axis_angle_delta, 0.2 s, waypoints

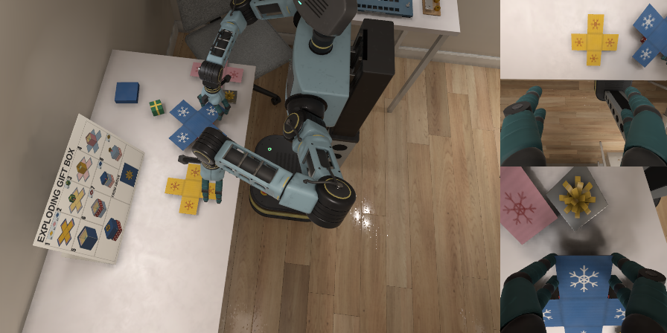R 385 2 838, 1 4 -100, -83 56 2, 71, tips 19 -42 131, 19 45 131, -19 44 131, -19 -43 131. L 305 377 1097, 0 0 -100, 0 -100 0, 112, tips 19 66 131, 19 -66 131, -19 -66 131, -19 66 131. Base. Camera 185 734 2118, 2 -37 -93, -99 -12 2

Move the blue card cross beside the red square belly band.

right position: 0.0 0.0 -0.2; rotation: -0.39 -0.92 -0.03 0.3; gripper: 5.7; thumb: 0.0 1.0 -0.1; index: 0.0 -1.7 -0.1; middle: 0.0 -1.7 -0.1; ring: 0.0 1.6 -0.1
left position: 0.0 0.0 0.0; rotation: 0.70 -0.71 -0.02 0.1
base: 0.0 0.0 0.0
